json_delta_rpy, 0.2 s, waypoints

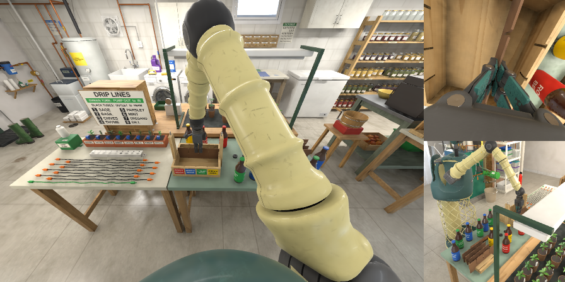R 783 -262 894, 1 1 -100, 88 -47 1, 2. Base. Camera 128 -39 1515, 70 -34 -62, -44 -90 0

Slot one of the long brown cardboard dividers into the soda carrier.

{"arm": {"position": {"x": -1.1, "y": -0.7, "z": -8.3}, "rotation": {"roll": -0.1, "pitch": -0.1, "yaw": 0.3}, "grip": 0.00}}
